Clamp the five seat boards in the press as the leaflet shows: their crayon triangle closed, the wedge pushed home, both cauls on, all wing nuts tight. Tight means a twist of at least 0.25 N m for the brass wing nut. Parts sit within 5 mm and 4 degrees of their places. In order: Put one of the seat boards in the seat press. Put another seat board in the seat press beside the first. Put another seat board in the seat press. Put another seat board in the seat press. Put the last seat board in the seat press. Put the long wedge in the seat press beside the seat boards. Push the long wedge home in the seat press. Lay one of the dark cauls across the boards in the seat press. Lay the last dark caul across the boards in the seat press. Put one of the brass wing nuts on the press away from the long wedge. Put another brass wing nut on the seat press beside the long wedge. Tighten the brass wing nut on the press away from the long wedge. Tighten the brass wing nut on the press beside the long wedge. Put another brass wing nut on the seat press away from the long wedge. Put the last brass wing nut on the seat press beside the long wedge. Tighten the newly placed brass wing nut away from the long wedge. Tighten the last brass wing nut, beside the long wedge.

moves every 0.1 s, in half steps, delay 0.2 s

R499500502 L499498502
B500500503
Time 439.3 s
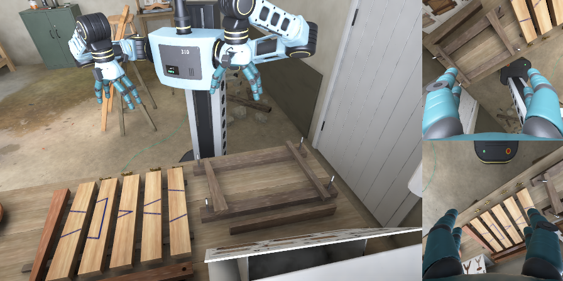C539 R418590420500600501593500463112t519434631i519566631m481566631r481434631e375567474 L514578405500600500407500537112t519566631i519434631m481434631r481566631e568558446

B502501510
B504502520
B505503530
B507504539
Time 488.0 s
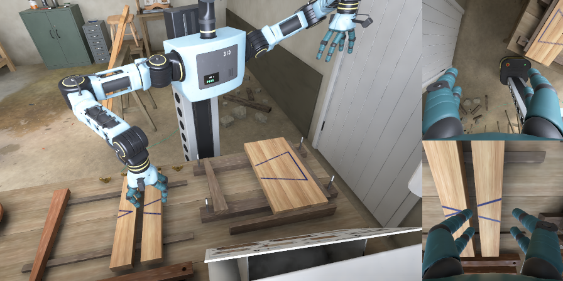C539 R443647365501600501598499520065t519459631i519540631m481540631r481459631e390580418 L609578471500600500417500444112t519566631i519434631m481434631r481566631e607558538

R501498502
hold
hold
hold
hold
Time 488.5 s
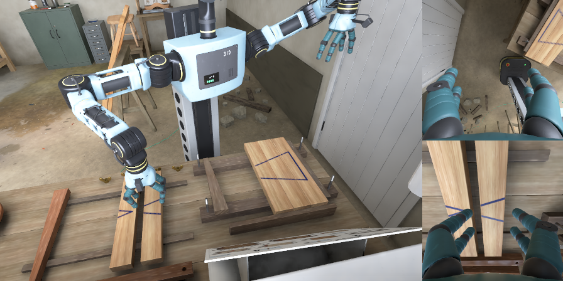C539 R443647364500600500598500519065t519459631i519540631m481540631r481459631e389580418 L609578471500600500417500444112t519566631i519434631m481434631r481566631e607558538

R501498504
hold
hold
R501500502
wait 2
R499510502
R499522502
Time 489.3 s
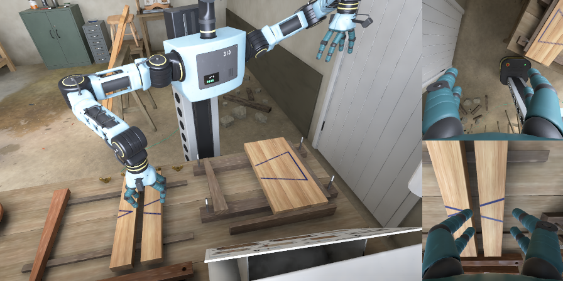C539 R443647364500600500598500519065t519459631i519540631m481540631r481459631e389580418 L609578471500600500417500444112t519566631i519434631m481434631r481566631e607558538

R499540502
R499552502
R501552502
R500544500
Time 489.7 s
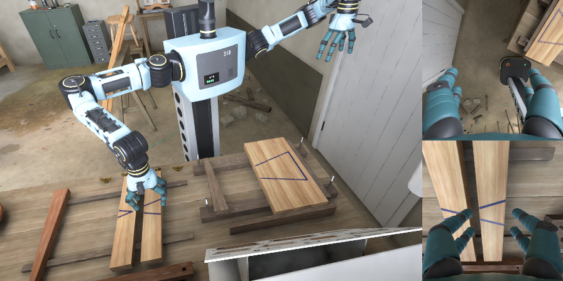C539 R443652365500600500598500519065t519459631i519540631m481540631r481459631e390581418 L609578471500600500417500444112t519566631i519434631m481434631r481566631e607558538

R498534501
R496526501
R499516502
hold
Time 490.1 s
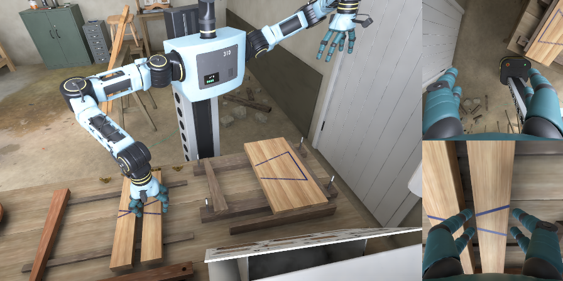C539 R443660364500600500598500519065t519459631i519540631m481540631r481459631e391582416 L609578471500600500417500444112t519566631i519434631m481434631r481566631e607558538

hold
hold
Rt500506500i500494500m500494500r500506500
Rt500512500i500488500m500488500r500512500
Rt500503500i500495500m500495500r500505500
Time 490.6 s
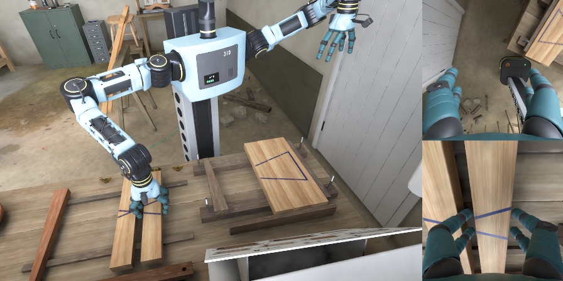C539 R443661364500600500598500519064t519460631i519540631m481540631r481460631e391582416 L609578471500600500417500444112t519566631i519434631m481434631r481566631e607558538

Rt500512498i500481497m500481497r500519497
Rt500523494i500466489m500466489r500534490
Rt500531490i500455481m500455481r500545482
hold
Rt500529491
R500496500
R500486500
R498470499
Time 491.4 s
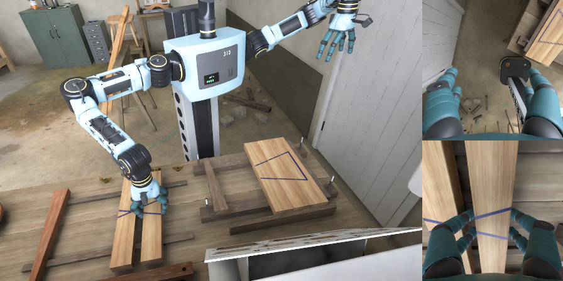C539 R443661364500600500598500519051t519466630i519534631m481534631r481466631e391582416 L609578471500600500417500444112t519566631i519434631m481434631r481566631e607558538

R496440501
R497412503
R504388507
R518378512
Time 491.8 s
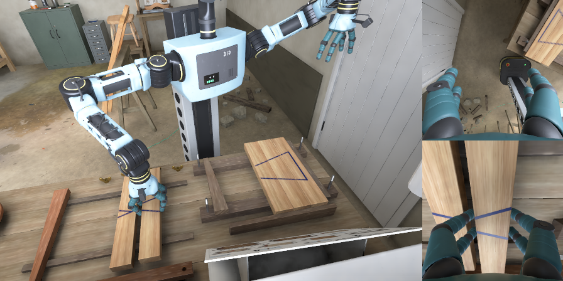C539 R442655364500600500598500519051t519466630i519534631m481534631r481466631e390581417 L609578471500600500417500444112t519566631i519434631m481434631r481566631e607558538

R551396522
R585422533
R608456542
R616480548
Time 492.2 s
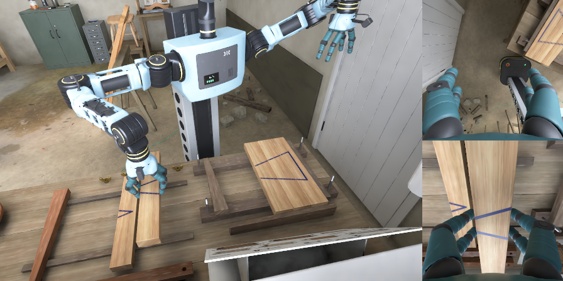C539 R447636366500600500598500519051t519466630i519534631m481534631r481466631e390579418 L609578471500600500417500444112t519566631i519434631m481434631r481566631e607558538

R620494553500498500500e562512436 Le500500500
R621496557e570508436
R623496559e580504434
R621496559
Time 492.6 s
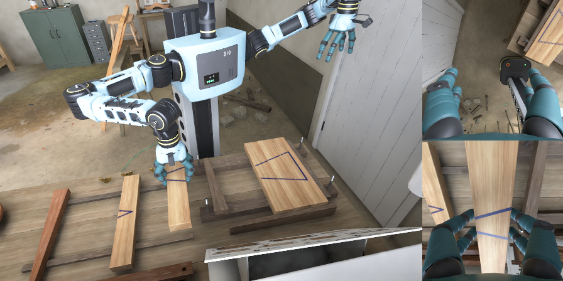C539 R468633375499600500598501519051t519466630i519534631m481534631r481466631e398583408 L609578471500600500417500444112t519566631i519434631m481434631r481566631e607558538

R620498555
R620500553
R620500553
R620500553
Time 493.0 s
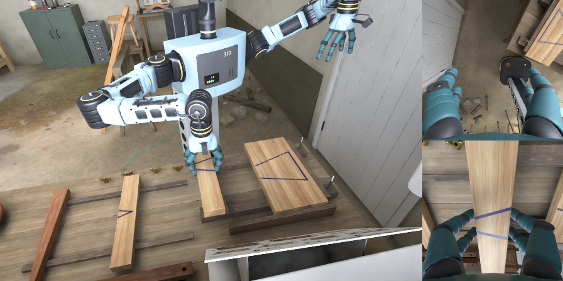C539 R490632384499600500598501519051t519467630i519534631m481534631r481466631e413584397 L609578471500600500417500444112t519566631i519434631m481434631r481566631e607558538

R611510552
R597522547
R564534533
R535536516
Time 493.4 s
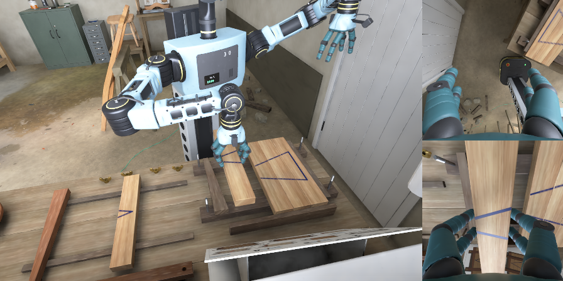C539 R511634393499600500598501519051t519467630i519534631m481534631r481466631e434586389 L610578471500600500417500444112t519566631i519434631m481434631r481566631e607558539

R512528505
hold
hold
hold
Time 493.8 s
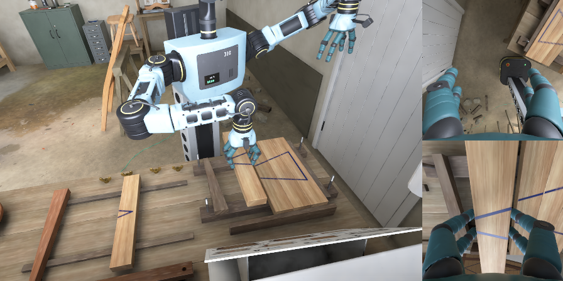C539 R518640396499600500598501519051t519467630i519534631m481534631r481466631e442589389 L610578471500600500417500444112t519566631i519434631m481434631r481566631e607558539

hold
R501508502
R504524501
R504544499
R501558498e505518503
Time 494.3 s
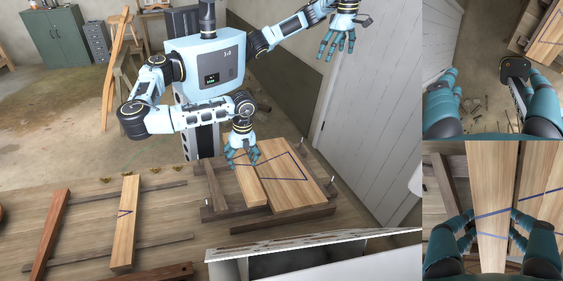C539 R518641396500600500598500520051t519467630i519534631m481534631r481466631e442589389 L610578471500600500417500444112t519566631i519434631m481434631r481566631e607558539

R499564498e503520503
R499560496e503518503
R498544492
R500526492
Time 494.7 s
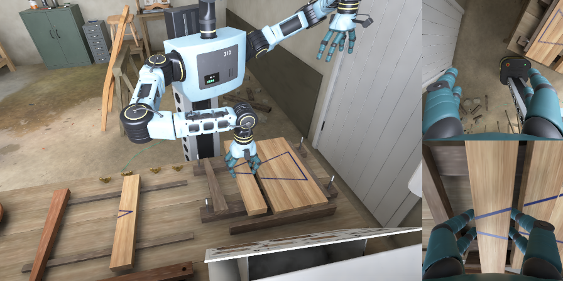C539 R519652396499600500598501520051t519467630i519534631m481534631r481466631e443593389 L610578471500600500417500444112t519566631i519434631m481434631r481566631e607558539

R500510494
hold
hold
hold
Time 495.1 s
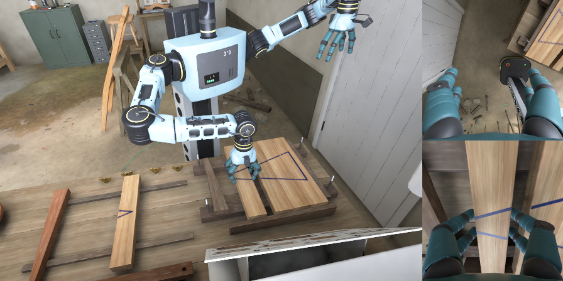C539 R519657394500600500598500519051t519466630i519534631m481534631r481466631e443595389 L609578471500600500417500444112t519566631i519434631m481434631r481566631e607558539

R498498501
hold
hold
hold
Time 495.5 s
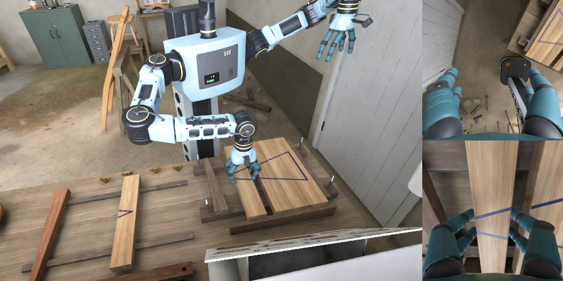C539 R519657394500600500598500519051t519466630i519534631m481534631r481466631e443595390 L610578471500600500417500444112t519566631i519434631m481434631r481566631e607558539

R498496501
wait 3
Rt500527492i500458483m500458483r500541483
R496500501499500498500t500513498i500478495m500479495r500521495
R496502501t500499500i500501500m500501500r500499500
R496500499501500498500t500498500i500502500m500502500r500498500
R498500499501498496500t500496500i500504500m500504500r500496500
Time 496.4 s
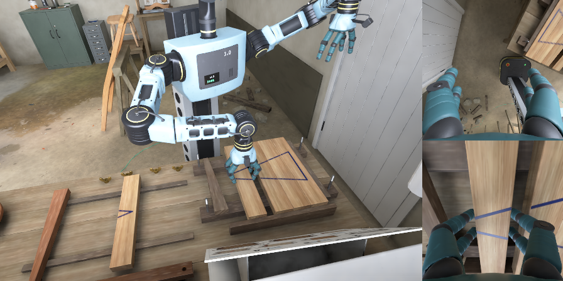C539 R519657394500600500598500519051t519466630i519534631m481534631r481466631e443595389 L610578471500600500417500444112t519566631i519434631m481434631r481566631e607558539

hold
R496498501502500493500
R496494501504500484500
R494490500506500476500r500499500
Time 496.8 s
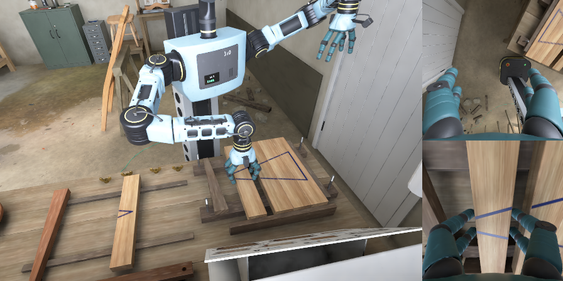C539 R519657394502600500598498520059t519463630i519538631m481538631r481463631e442595390 L610578471500600500417500444112t519566631i519434631m481434631r481566631e607558539

R493488498507500471500
R496490501507500471500t500499501
R509492504505500480500
R522492507
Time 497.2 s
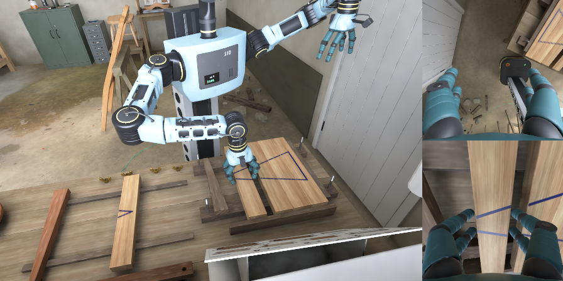C539 R518656394514599503597486520060t519462630i519538631m481538631r481462631e435595390 L610578471500600500417500444112t519566631i519434631m481434631r481566631e607558539

R531494508501500496500
R536498509
R532500510
R527498509t500502500r500502500
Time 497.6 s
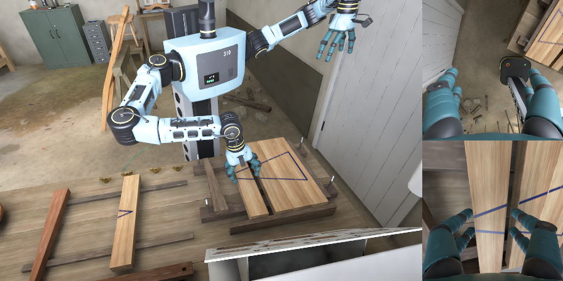C539 R521654395523597505595477519062t519460631i519538631m481538631r481460631e433596391 L609578471500600500417500444112t519566631i519434631m481434631r481566631e607558539

R516498506
hold
Rt500502500i500498500m500498500r500503500
R503500503t500506500i500492500m500491500r500510500
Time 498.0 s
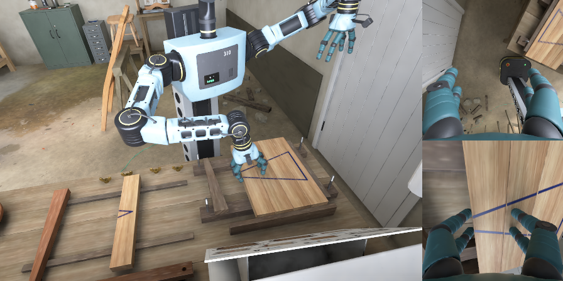C539 R526654396523597505595477519063t519459631i519538631m481538631r481458631e438597390 L609578471500600500417500444112t519566631i519434631m481434631r481566631e607558539

Rt500511499i500484498m500484498r500517499
R501498502t500510499i500487498m500487498r500516499
R496486501t500503500i500501500m500501500r500504500
R492468500500500500500t500497500i500512501m500512501r500496500
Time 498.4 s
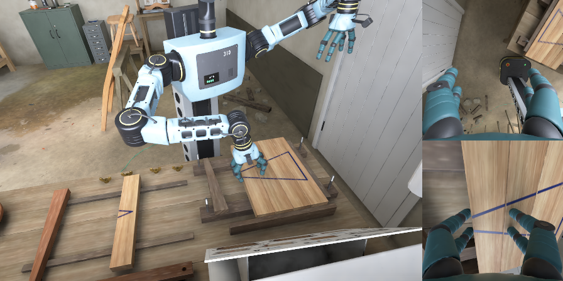C539 R526654396523597505595477519057t519459631i519533631m481532631r481459631e438597390 L609578471500600500417500444112t519566631i519434631m481434631r481566631e607558539

R491430498498502509500t500494500i500515501m500515501r500493499
R486402493497510519500i500511501m500512501r500494500e524454490
R455410477497540521500t500497500i500509500m500509500r500497500e496450493
R417440460501574518500m500506500
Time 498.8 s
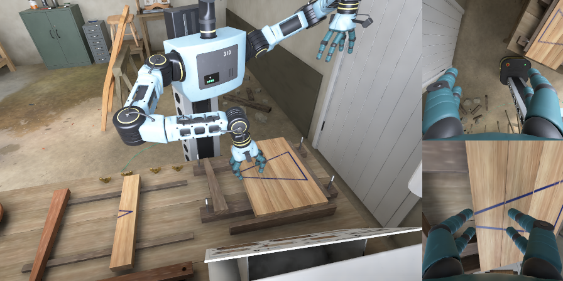C539 R525649396522597505596478519061t519458631i519535631m481535631r481458631e437595390 L610578471500600500417500444112t519566631i519434631m481434631r481566631e607558539

R383470448502602514500
R367488444503614510500
R364498439504618507500
R367502434503618505500
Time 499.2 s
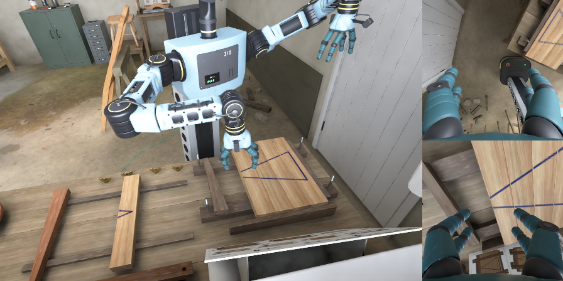C539 R514637390512599499598488483072t519455631i519543631m481543631r481455631e431588390 L610578471500600500417500444112t519566631i519434631m481434631r481566631e607558539

R369502433503618505500
R367500436503618505500
R367500434505618503500
R368500431505618503500
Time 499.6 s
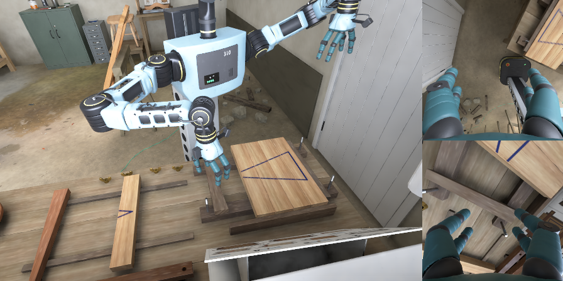C539 R491637379506600495562492422072t519455631i519544631m481544631r481455631e413586397 L609578471500600500417500444112t519566631i519434631m481434631r481566631e607558539

R367500427505618503500
R369496427504618501500
R370496423504618501500
R371494418504616499500
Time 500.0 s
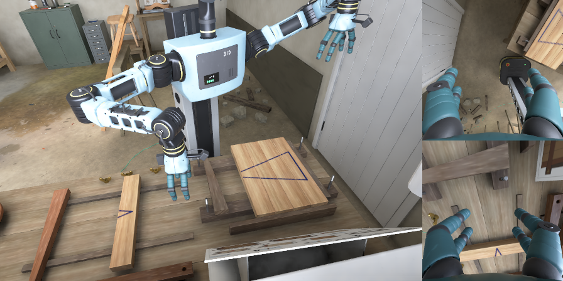C539 R468637367501600496494496400072t519455631i519544631m481544631r481455631e400584406 L609578471500600500417500444112t519566631i519434631m481434631r481566631e607558539

R375496417502616499500
R380500420502614499500
R391522433500604500500
R408544448500588500500
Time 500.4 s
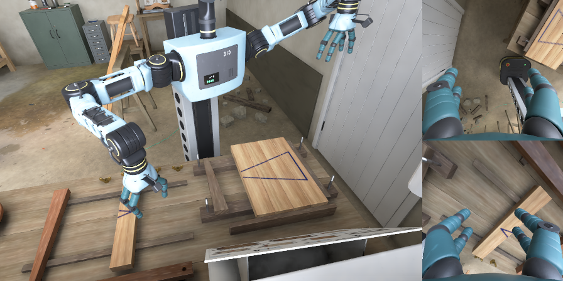C539 R446636352501600499430500429072t519455631i519544631m481544631r481455631e395582411 L609578471500600500417500444112t519566631i519434631m481434631r481566631e607558539

R440554468498556501500
R469550483498528501500
R488532495
hold
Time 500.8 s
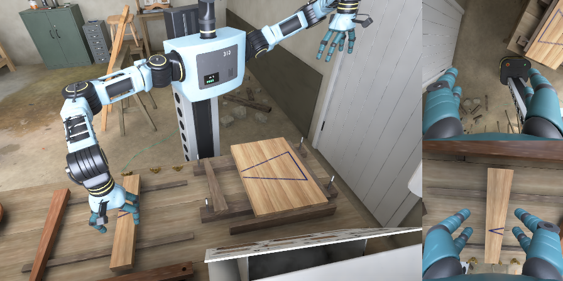C539 R429642342501600500403501477072t519455631i519544631m481544631r481455631e395583410 L609578471500600500417500444112t519566631i519434631m481434631r481566631e607558539

hold
hold
R501510502
R500522500
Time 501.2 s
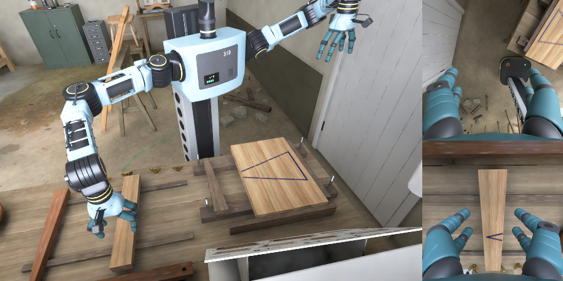C539 R428647341501600499402501480072t519455631i519544631m481544631r481455631e396583410 L609578471500600500417500444112t519566631i519434631m481434631r481566631e607558539

R499540498
R499552498500502500500
R499554498
R500548500
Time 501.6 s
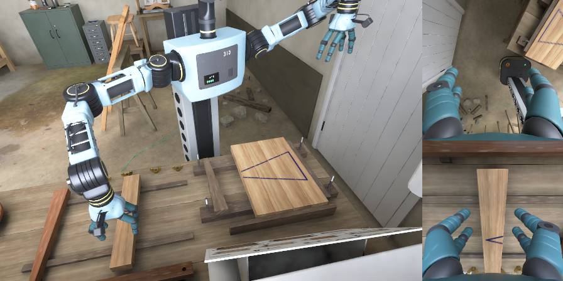C539 R428650340501600500402501480072t519455631i519544631m481544631r481455631e396584410 L609578471500600500417500444112t519566631i519434631m481434631r481566631e607558539

R500536500
R500526500
hold
R499506502
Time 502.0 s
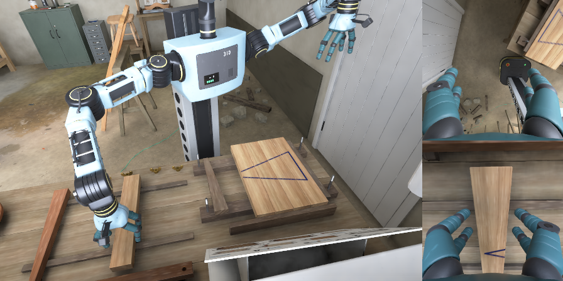C539 R428659340501600500402501481072t519455631i519544631m481544631r481455631e398586408 L609578471500600500417500444112t519566631i519434631m481434631r481566631e607558539

hold
hold
hold
Rt500506500i500494500m500494500r500506500
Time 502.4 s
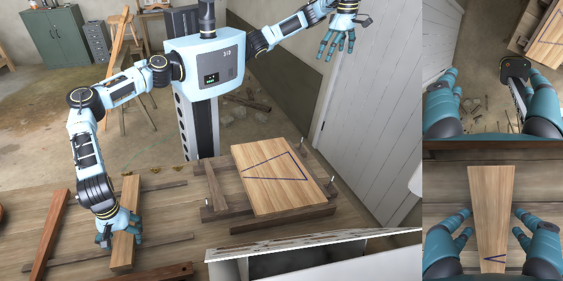C539 R428661340501600500402501481072t519455631i519544631m481544631r481455631e398587408 L609578471500600500417500444112t519566631i519434631m481434631r481566631e607558539

Rt500512500i500488500m500488500r500512500
Rt500512500i500488500m500488500r500512500
Rt500511500i500488500m500488500r500512500
Rt500504499i500493499m500493499r500507499
Rt500516497i500475494m500475494r500524495
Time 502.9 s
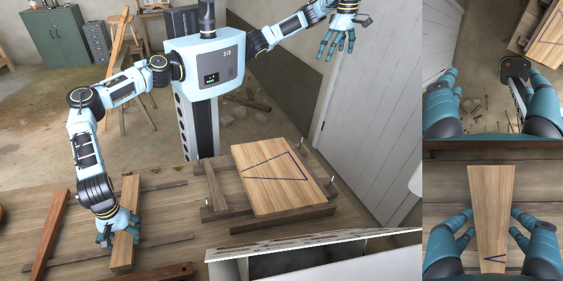C539 R428661340501600500402501481056t519464631i519536631m481536631r481463631e398587408 L609578471500600500417500444112t519566631i519434631m481434631r481566631e607558539

Rt500527492i500459485m500460485r500540486
Rt500529491i500456482m500457482r500543483
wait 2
R501494502
R501482502
R501464504
R501438504
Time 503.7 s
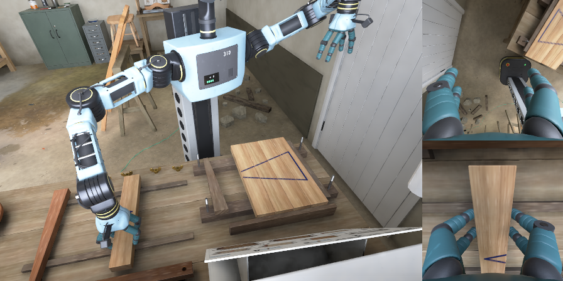C539 R428661340501600500402500481051t519467630i519534631m481534631r481466631e398587408 L609578471500600500417500444112t519566631i519434631m481434631r481566631e607558539

R501412504
R499378502504500501500
R502356501507498502500
R511344503509492502500
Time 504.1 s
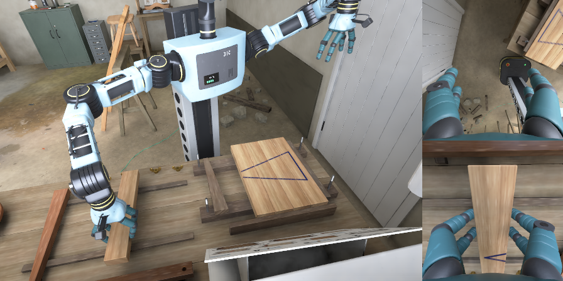C539 R428650340501600499402501481051t519467630i519534631m481534631r481466631e396585410 L609578471500600500417500444112t519566631i519434631m481434631r481566631e607558539

R527348509509484502500
R556372525509462504500
R585406540509440504500
R608446550507424504500
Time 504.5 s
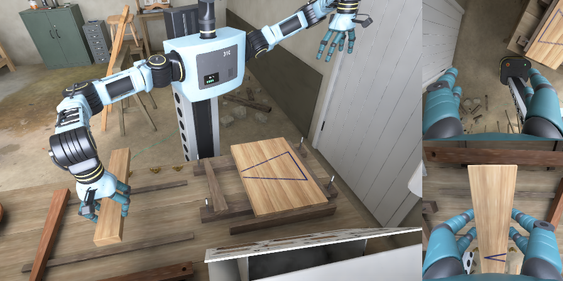C539 R430624341500600502403501475051t519467630i519534631m481534631r481466631e397582408 L609578471500600500417500444112t519566631i519434631m481434631r481566631e607558539

R618474556505416503500e533500469
R621492557504414501500e536502470
R619498558504414501500e541502468
R618498554504414501500e552506463
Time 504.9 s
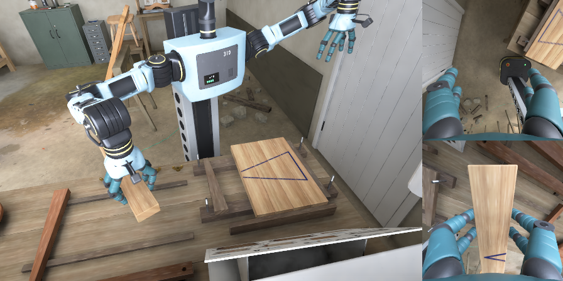C539 R449615349496600503424499435051t519467630i519534631m481534631r481466631e403582404 L609578471500600500417500444112t519566631i519434631m481434631r481566631e607558539

R621496551502414501500e562506461
R621494553503414503500e570502459
R621492557503414503500e573498462
R619492558502414501500e578488465 Le500500500
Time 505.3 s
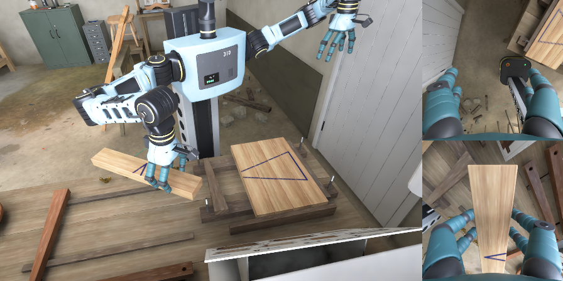C539 R469615358494600502468500405051t519467630i519534631m481534631r481466631e410583398 L609578471500600500417500444112t519566631i519434631m481434631r481566631e607558539

R621494557501414502500e581478468 Le500500500
R620494553501414502500e586468473
R618496554501416502500e591466478
R615496552501416502500e590478482
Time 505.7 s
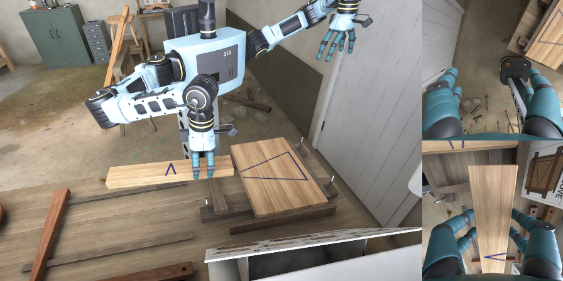C539 R491615368493600499520500402051t519467630i519534631m481534631r481466631e423581392 L609578471500600500417500444112t519566631i519434631m481434631r481566631e607558539

R614498555499416502500e594486488
R614498557498414501500e599492492
R615498559498414501500e603492500
R614498557498414501500e603494506
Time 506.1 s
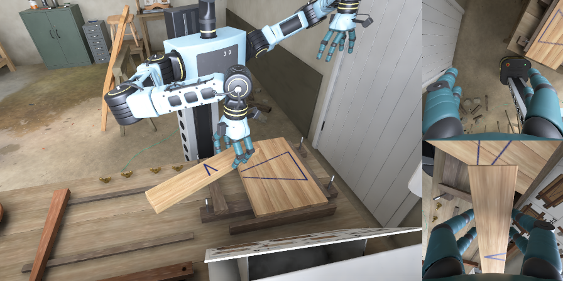C539 R511615377493600495567501426051t519467630i519534631m481534631r481466631e439576389 L610578471500600500417500444112t519566631i519434631m481434631r481566631e607558539

R614502557496416501500e607494513
R618502556496416499500e609496521
R620498555498414499500e607490530
R621496553498414499500
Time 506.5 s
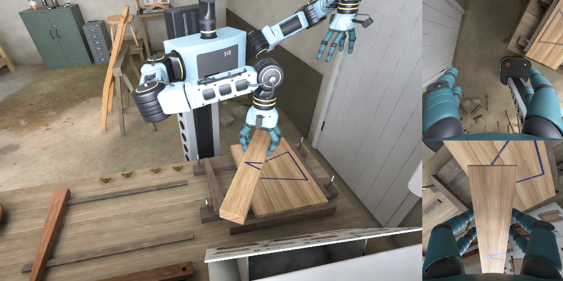C539 R532615386496600492595501470051t519467630i519534631m481534631r481466631e457576389 L610578471500600500417500444112t519566631i519434631m481434631r481566631e607558539

R617500552496416499500
R601526548495426497500
R581554541497440497500
R548564527497462497500
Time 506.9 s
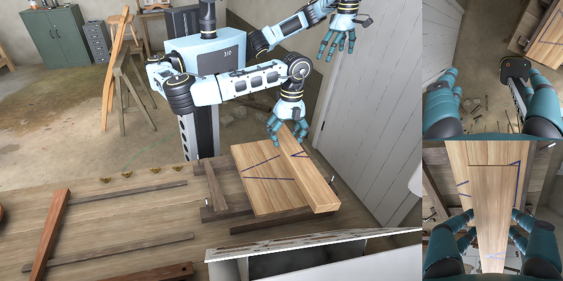C539 R553616395500600491598502522051t519467630i519534631m481534631r481466631e476574395 L610578471500600500417500444112t519566631i519434631m481434631r481566631e607558539

R522556515
R505534505
R499514502
hold
